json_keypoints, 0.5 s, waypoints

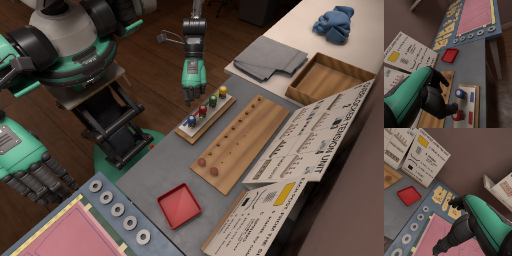R 452 -281 1122, 0 0 -100, 100 0 0, 96, tips 15 -12 123, 21 106 124, 4 106 125, -13 107 122, -28 104 102. L 439 146 975, 1 0 -100, -59 81 -1, 28, tips 15 -17 124, 15 -76 126, 7 -44 73, -10 -41 63, -22 -40 56. Base. Camera 793 -237 1525, -39 43 -81, 76 65 -3
{"right": {"points": [451.8, -280.9, 1241.6, 393.7, -280.8, 1121.7, 509.7, -280.7, 1121.6], "thumb": [15.0, -12.0, 123.1], "index": [21.1, 105.7, 124.2], "middle": [4.0, 106.2, 125.3], "ring": [-12.5, 106.7, 121.6], "little": [-28.1, 104.4, 102.2]}, "left": {"points": [437.7, 146.6, 1094.7, 424.3, 165.9, 974.5, 452.9, 127.0, 974.8], "thumb": [15.3, -16.7, 124.2], "index": [14.6, -76.3, 125.7], "middle": [6.6, -43.6, 73.0], "ring": [-10.2, -41.2, 63.4], "little": [-22.0, -39.6, 56.4]}, "base": [0.0, 0.0, 0.000]}

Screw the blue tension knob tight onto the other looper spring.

{"right": {"points": [451.6, -280.6, 1241.7, 393.6, -280.6, 1121.7, 509.6, -280.6, 1121.7], "thumb": [14.9, -11.9, 123.1]}, "left": {"points": [417.8, 162.3, 1123.8, 404.1, 181.4, 1003.7, 432.0, 143.1, 1003.8], "thumb": [15.2, -17.2, 124.2], "index": [15.0, -76.4, 125.7], "middle": [6.6, -43.6, 74.5], "ring": [-10.2, -40.0, 65.8], "little": [-21.6, -39.6, 59.5]}, "base": [0.0, -0.1, 0.000]}
